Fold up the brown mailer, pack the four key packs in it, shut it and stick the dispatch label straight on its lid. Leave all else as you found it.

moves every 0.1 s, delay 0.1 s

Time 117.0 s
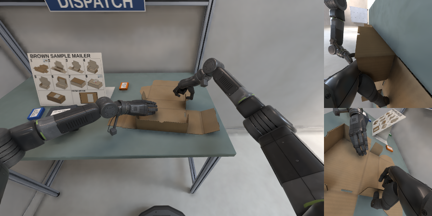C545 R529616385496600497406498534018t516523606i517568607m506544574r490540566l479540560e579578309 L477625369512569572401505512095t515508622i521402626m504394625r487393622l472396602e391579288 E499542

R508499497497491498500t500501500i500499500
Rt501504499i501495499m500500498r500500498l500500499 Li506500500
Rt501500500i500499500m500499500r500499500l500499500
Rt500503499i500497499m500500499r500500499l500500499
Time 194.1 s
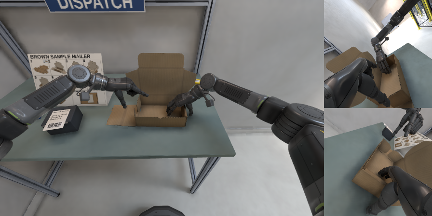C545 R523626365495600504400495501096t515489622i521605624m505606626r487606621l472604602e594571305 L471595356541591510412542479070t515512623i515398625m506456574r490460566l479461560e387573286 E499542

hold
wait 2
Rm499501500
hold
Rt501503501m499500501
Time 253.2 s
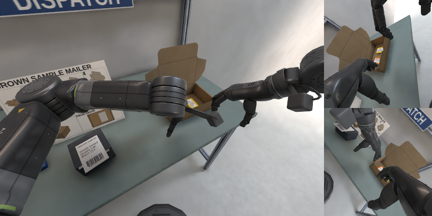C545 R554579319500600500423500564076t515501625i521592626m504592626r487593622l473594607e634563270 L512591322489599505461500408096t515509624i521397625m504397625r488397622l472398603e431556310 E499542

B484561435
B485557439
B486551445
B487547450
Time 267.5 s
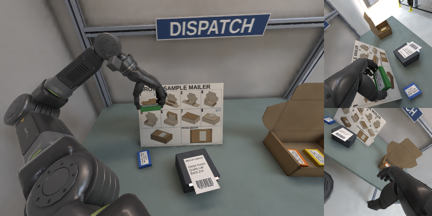C537 R604583246500600500499500600076t515501625i521592626m504592626r487593622l473594607e613567152 L492570343497600491402495480066t515493624i521411625m504411625r488419622l473416609e405558326 E549535

L555503482500502496500
L555505483503499498500
L555507484506495500500
L556510485509490502500
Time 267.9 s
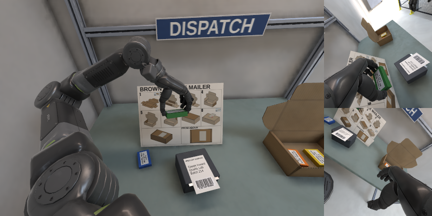C537 R604583246500600500499500600076t515501625i521592626m504592626r487593622l473594607e613567152 L512572337499600494402498479066t515493624i521411625m504411625r488419622l473416609e415556335 E549535

L556512486510488503500e566489532
L557514486511487504500e573486528
L555513487512487504500
L555513487512486504500i499515500r500499500
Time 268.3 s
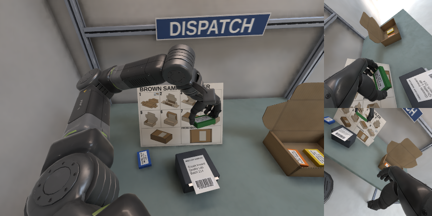C537 R604583246500600500499500600076t515501625i521592626m504592626r487593622l473594607e613566152 L535578332493599507408497462066t515493624i521411625m504411625r488419622l473416609e442551349 E549535

L555513487512486504500
L551513487511488505500
L546513488510489504500
L538510491509491503500
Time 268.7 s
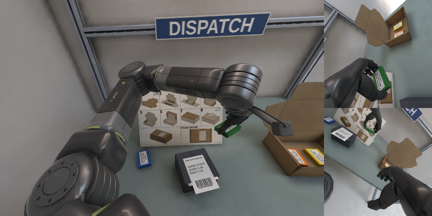C537 R603583246500600500499500600076t515501625i521592626m504592626r487593622l473594607e613567152 L556583328484596521416498445066t515493624i521411625m504411625r488418622l473416609e476547351 E549535

L528507493507493502500
L514503496504496501500
hold
hold
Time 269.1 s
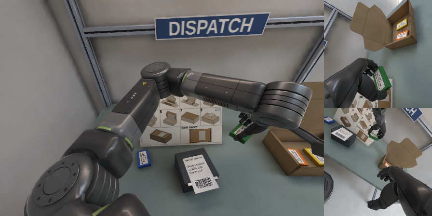C537 R603583246500600500499500600076t515501625i521592626m504592626r487593622l473594607e612567152 L566586326479594527422500438066t516493624i521411625m504411625r488418622l473416609e494546346 E549535

hold
hold
hold
L498499500e498495500
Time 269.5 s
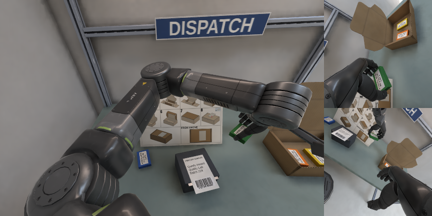C537 R603583246500600500499500600076t515501625i521592626m504592626r487593622l473594607e613567152 L566586326479594527422500438066t516493624i521411625m504411625r488418622l473416609e495546346 E549535

L497499501e498496500
hold
hold
hold
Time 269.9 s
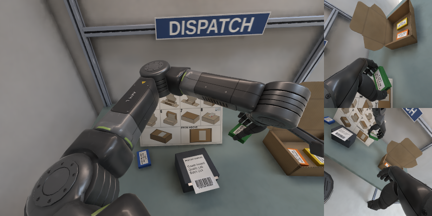C537 R603582246500600500499500600076t515501625i521592626m504592626r487593622l473594607e613566152 L566586326479594527422500438066t516493624i521411625m504411625r488418622l473416609e494545346 E549535

hold
B500499501
B501495504
B503489509
B505482515
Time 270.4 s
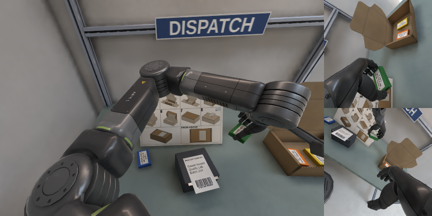C537 R603582246500600500499500600076t515501625i521592626m504592626r487593622l473594607e613566151 L566586326479594527422500438066t516493624i521411625m504411625r488418622l473416609e494545346 E549535

B506476521
B508470527
B510464532
B511458537
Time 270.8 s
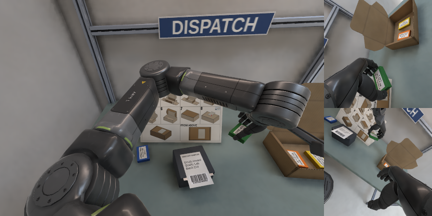C537 R603582246500600500499500600076t515501625i521592626m504592626r487593622l473594607e613566152 L566586326479594527422500438066t516493624i521411625m504411625r488418622l473416609e494545346 E549535

B513454541
B514450544
B516445548
B516442551
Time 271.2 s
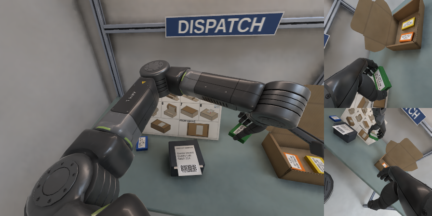C537 R603582246500600500499500600076t515501625i521592626m504592626r487593622l473594607e617566152 L566586326479594527422500438066t516493624i521411625m504411625r488418622l473416609e495545344 E549535

B518440554
B518437556
B519435558
B519434559
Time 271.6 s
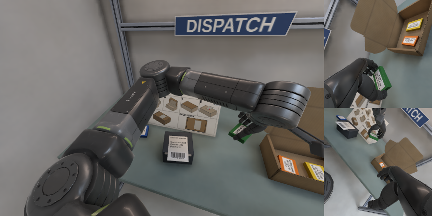C537 R603582246500600500499500600076t515501625i521592626m504592626r487593622l473594607e613566152 L566586326479594527422500438066t516493624i521411625m504411625r488418622l473416609e494545346 E549535

B520435558
B520435558
B519436556
B518437556
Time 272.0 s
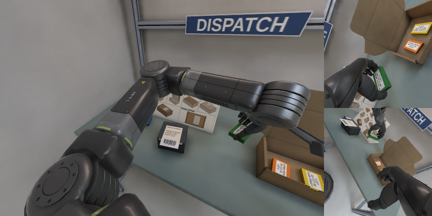C537 R603582246500600500499500600076t515501625i521592626m504592626r487593622l473594607e612567152 L566586326479594527422500438066t516493624i521411625m504411625r488418622l473416609e494545347 E549535

B517440553
B517442551
B516446548
B514450545
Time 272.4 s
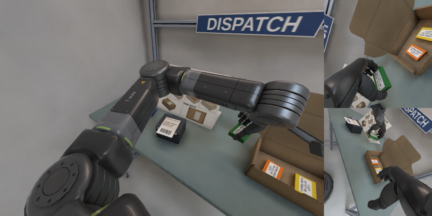C537 R603582246500600500499500600076t515501625i521592626m504592626r487593622l473594607e616567153 L566586326479594527422500438066t516493624i521411625m504411625r488418622l473416609e494545345 E549535

B512455540
B511460536
B509466530
B508471525
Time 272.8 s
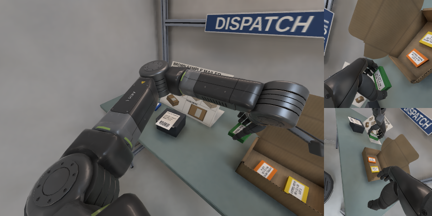C537 R603583246499600500499500600076t515501625i521592626m504592626r487593622l473594607e612567153 L565586326479594527422500438066t516493624i521411625m504411625r488418622l473416609e493545347 E549535

Lm501509500r500501500 B506476520
B504483515
B502490509
hold
